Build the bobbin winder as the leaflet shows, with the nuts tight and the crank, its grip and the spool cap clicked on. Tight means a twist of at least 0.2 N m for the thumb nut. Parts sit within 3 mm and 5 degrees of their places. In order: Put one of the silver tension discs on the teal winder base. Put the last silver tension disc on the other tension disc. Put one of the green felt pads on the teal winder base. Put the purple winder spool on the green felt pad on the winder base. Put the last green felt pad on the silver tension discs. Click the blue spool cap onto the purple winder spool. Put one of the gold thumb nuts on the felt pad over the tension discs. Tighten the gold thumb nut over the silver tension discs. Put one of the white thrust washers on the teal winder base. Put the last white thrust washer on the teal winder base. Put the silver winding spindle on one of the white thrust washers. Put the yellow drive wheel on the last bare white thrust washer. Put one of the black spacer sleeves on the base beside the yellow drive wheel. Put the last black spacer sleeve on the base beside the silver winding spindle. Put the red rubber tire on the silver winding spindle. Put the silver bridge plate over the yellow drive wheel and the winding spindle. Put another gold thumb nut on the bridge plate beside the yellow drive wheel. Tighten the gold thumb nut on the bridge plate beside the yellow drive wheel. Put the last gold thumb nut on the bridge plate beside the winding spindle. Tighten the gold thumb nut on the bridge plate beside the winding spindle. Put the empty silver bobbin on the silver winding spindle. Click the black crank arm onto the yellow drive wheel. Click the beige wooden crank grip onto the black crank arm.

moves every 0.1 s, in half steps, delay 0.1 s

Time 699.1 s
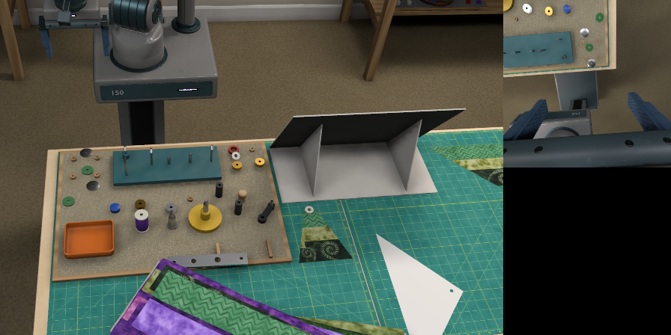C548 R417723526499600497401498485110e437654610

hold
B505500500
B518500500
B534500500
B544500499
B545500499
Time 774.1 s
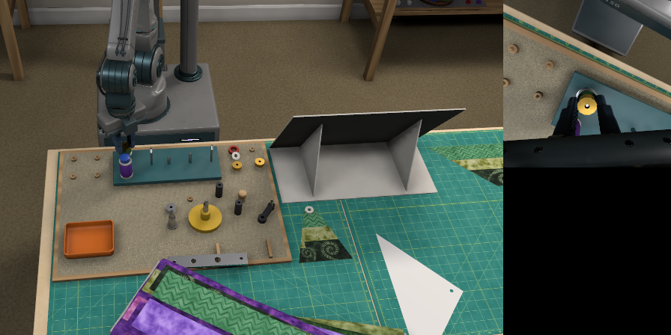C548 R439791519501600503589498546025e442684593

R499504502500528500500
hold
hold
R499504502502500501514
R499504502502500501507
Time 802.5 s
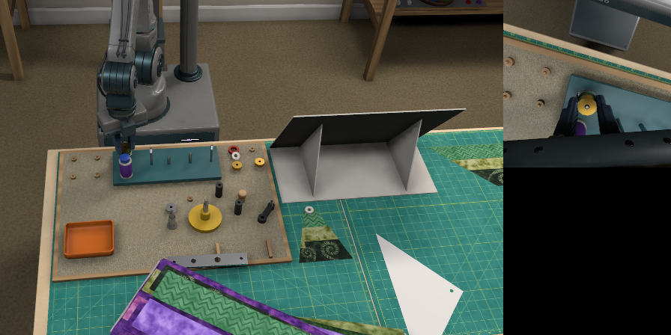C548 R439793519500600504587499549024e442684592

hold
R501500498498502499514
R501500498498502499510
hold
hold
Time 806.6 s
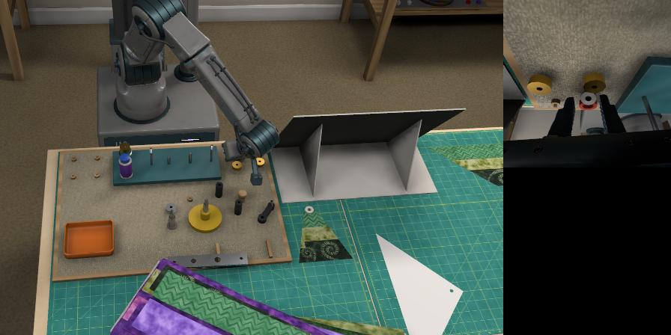C548 R510801530482584551406499467032e461702538

hold
R500500500500500500497
R500500500
hold
R500500500500500500497
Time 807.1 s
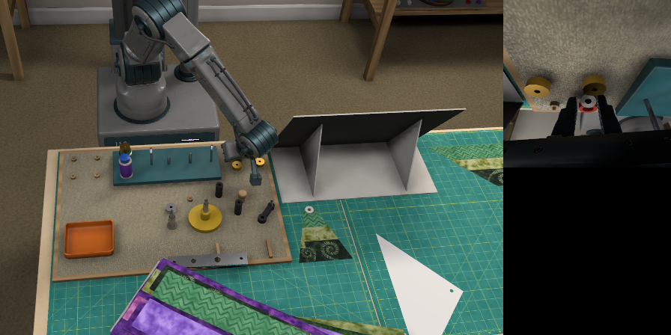C548 R510801530482584551406499467027e461702538

R500500500
R500500500500500500497
hold
R500500500500500500497
hold
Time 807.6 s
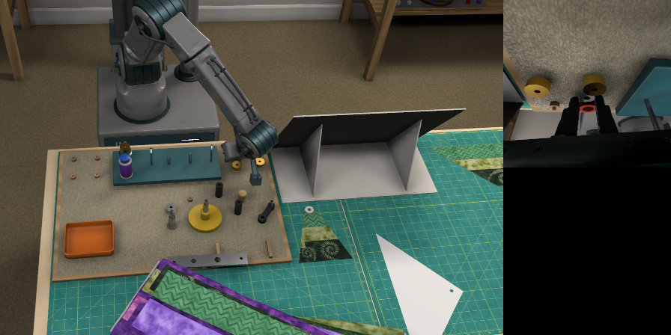C548 R510801530482584551406499467020e461702538

hold
hold
R499476502
R498448503
R491422500496500500500
R480412491490500497500
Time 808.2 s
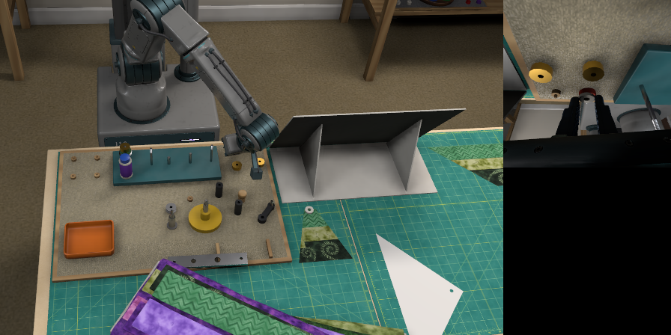C548 R509792530482585550406499467020e458698544

R454420483481500494500
R428436478471500491500
R409450470463500488500
R405462465460498489500
R411494466462498490500
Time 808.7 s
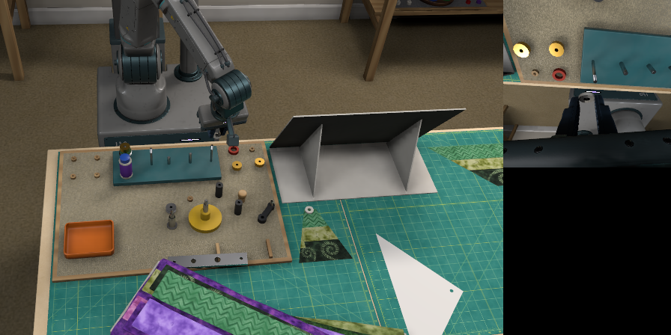C548 R491776524490596525405499467020e447686571

R423526473468500491500
R453548482482500495500
R481554494
R497552498
R500540500498500499500
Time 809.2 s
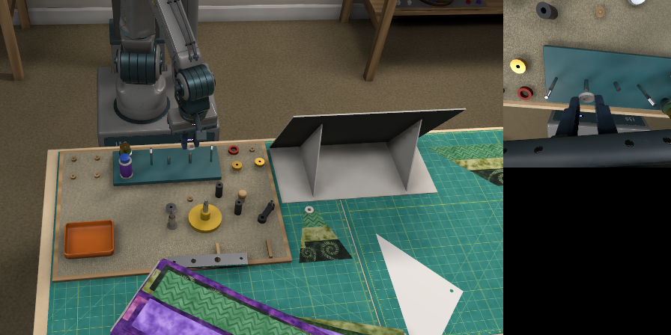C548 R480787520494599510405498467020e445685577

R499522502498500499500
hold
hold
hold
R502506501
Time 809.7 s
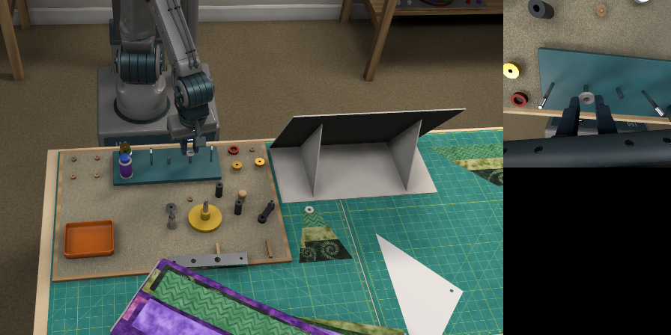C548 R480789520495599510405498467020e445685576

R502510501
R499510502
R499508502
R499506502
R500504500
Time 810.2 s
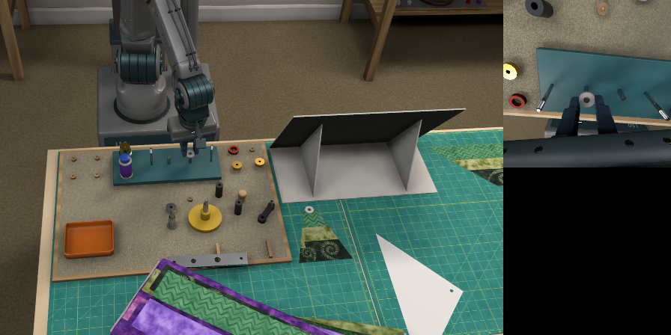C548 R480791521495599510405498467020e445685575

R500504500
R501504498
hold
R503502499
hold
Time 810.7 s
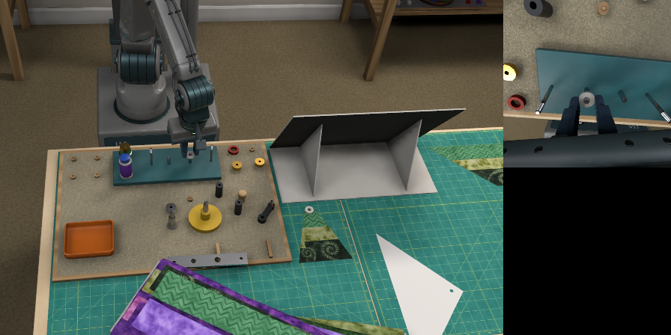C548 R480792521495599510405498467020e445685574

R501502498
hold
R501502498
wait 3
R501512498
R501524498
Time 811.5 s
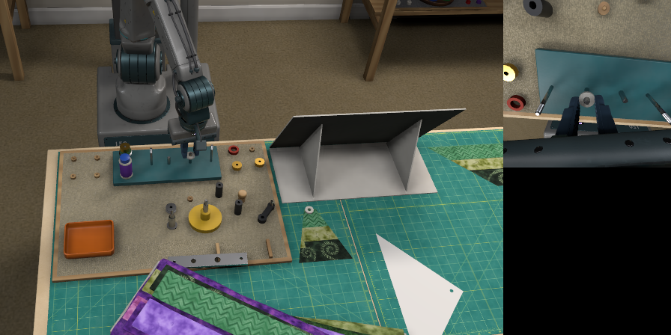C548 R480793521495599510405498467020e445685574

R502528497
R503526499
R501518498
R501510498
hold
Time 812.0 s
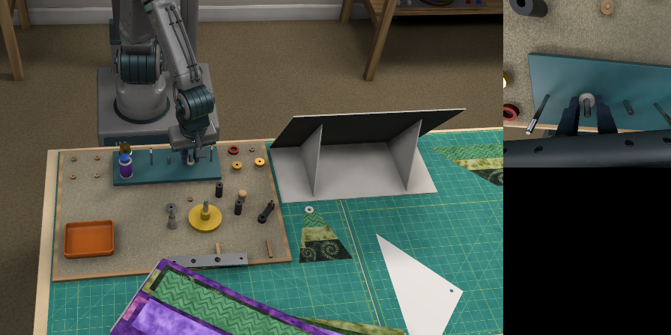C548 R480799520495599510405498467020e446686570

R501504498500500500510
hold
hold
hold
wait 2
R500476500
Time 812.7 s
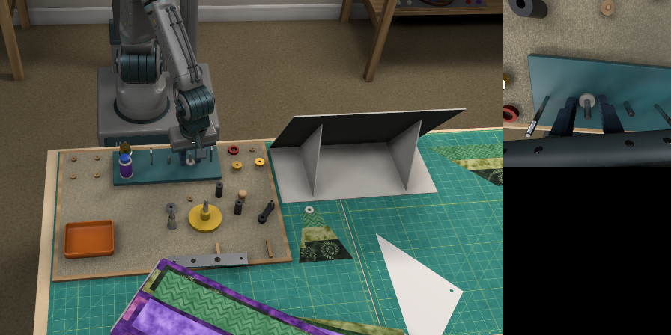C548 R480799520495599510405498467030e446686569

R502446501
R505420496500506500500
R516414484501512498504
R540436458504528497500
R564468435506546497500
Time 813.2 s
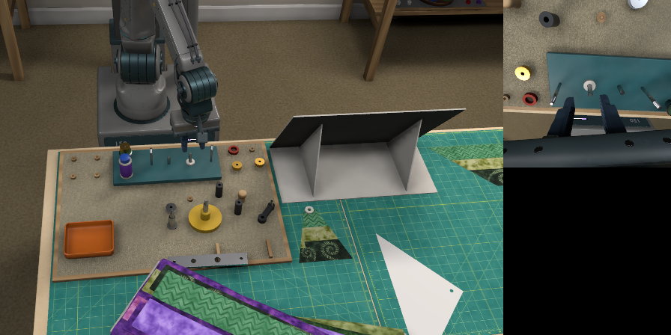C548 R485781516497599510403499477034e445685575

R580500419509558496500
R587516414509564496500e517536384
R590522413509566496500
R593524412512564495504
R595524420514558496500
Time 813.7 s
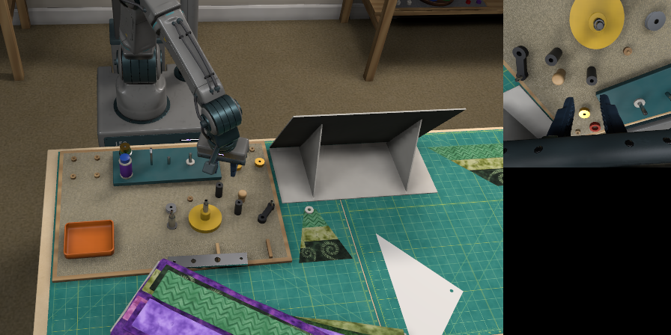C548 R507784494508598519406501533039e451695547

R596524432513552498500
R599524455510542499500
R607522477507530499500
R610522504503518499500
R610522525501508498503
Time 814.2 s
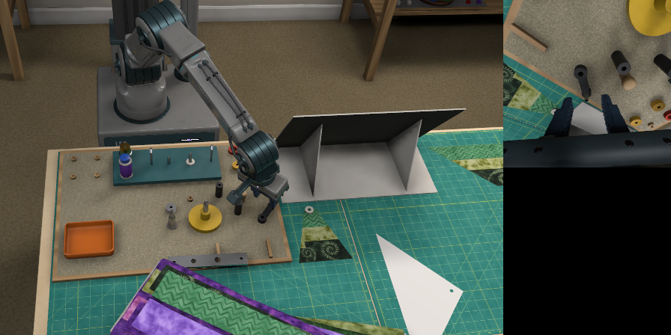C548 R534790483515596523422497562038e466709532

R608518533
R603516533498500499497
R580520525
R552520518
R526512508
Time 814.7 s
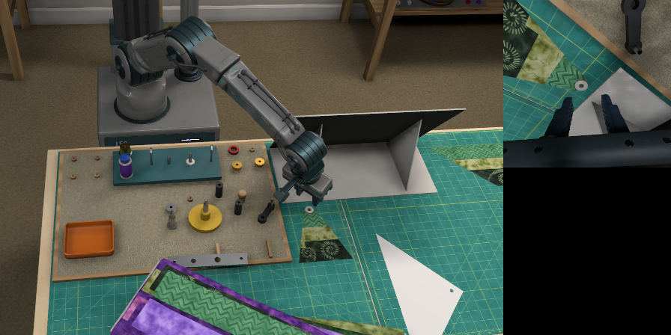C548 R557795491515596523422498563038e480716531

hold
hold
R497500501501500498503
hold
R500500500500500500497
